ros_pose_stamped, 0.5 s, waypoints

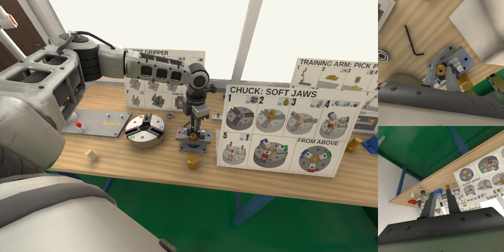R 280 -411 330, 57 0 -82, 0 100 0, 26. L 472 209 93, 0 0 -100, -56 -83 0, 23. Base. Head 29 46. Camera 111 39 498, 61 34 -72, 48 -88 0
right_pose: {position: {x: 0.2800, y: -0.4106, z: 0.3305}, orientation: {x: 0.002, y: 0.955, z: 0.001, w: 0.297}}
right_gripper: {position: 0.0262}
left_pose: {position: {x: 0.4721, y: 0.2094, z: 0.0934}, orientation: {x: -0.956, y: 0.295, z: 0.001, w: 0.001}}
left_gripper: {position: 0.0233}
base: {forward: 0.0000, left: 0.0000, turn_left: 0.000}
head: {pan: 0.501, tilt: 0.798}

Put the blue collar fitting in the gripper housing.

left_pose: {position: {x: 0.4718, y: 0.2094, z: 0.0936}, orientation: {x: -0.953, y: 0.303, z: 0.001, w: 0.001}}
left_gripper: {position: 0.0383}
base: {forward: 0.0002, left: 0.0000, turn_left: 0.000}
